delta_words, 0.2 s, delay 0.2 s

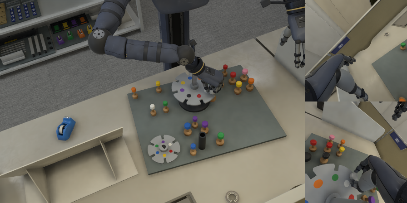R 150 925 799, 2 100 -1, 98 -2 -17, 10, tips 15 29 124, 15 63 126, 7 45 62, -10 43 56, -22 42 51. L 405 743 784, 0 100 0, -21 0 98, 96, tips 15 12 123, 21 -106 124, 4 -106 125, -13 -107 122, -28 -104 102. Camera 1045, -8 77 63, 99 10 0

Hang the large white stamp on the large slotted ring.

R left 2 down 4 away 1 close 10t500507498i501492498m500500500r500499500l501499500 L right 0
